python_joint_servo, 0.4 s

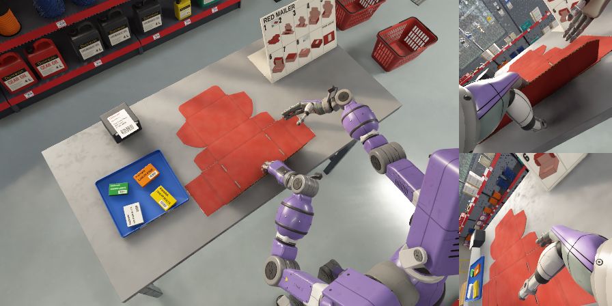R joints 75 18 0 30 65 -73 32, 669 -199 78, -1 97 -26, 78 -15 -60, 96, tips 15 -13 123, 21 106 124, 4 106 125, -12 107 121. L joints 51 10 -47 103 -2 -87 49, 517 -1 29, 11 0 -99, -99 -1 -11, 53, tips 15 -13 125, 21 -81 126, 4 -81 125, -12 -81 121. Torso joints 480. Base. Camera 266 486 1235, 32 -29 -90, -58 -81 6
right.servo_j([1.308, 0.323, -0.005, 0.526, 1.140, -1.276, 0.551])
right.gripper.move(0.096)
right.move_thumb(0.015, -0.013, 0.123)
right.move_index(0.021, 0.106, 0.124)
right.move_middle(0.004, 0.106, 0.125)
right.move_ring(-0.012, 0.107, 0.121)
left.servo_j([0.887, 0.179, -0.825, 1.794, -0.035, -1.525, 0.847])
left.gripper.move(0.053)
left.move_thumb(0.015, -0.013, 0.125)
left.move_index(0.021, -0.081, 0.126)
left.move_middle(0.004, -0.081, 0.125)
left.move_ring(-0.012, -0.081, 0.121)
torso.move(0.480)
base.move(0.000, 0.000, 0.000)

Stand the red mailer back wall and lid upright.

left.servo_j([0.832, 0.198, -0.845, 1.898, -0.068, -1.583, 0.865])
left.move_index(0.021, -0.080, 0.126)
left.move_middle(0.004, -0.080, 0.125)
left.move_ring(-0.012, -0.080, 0.122)
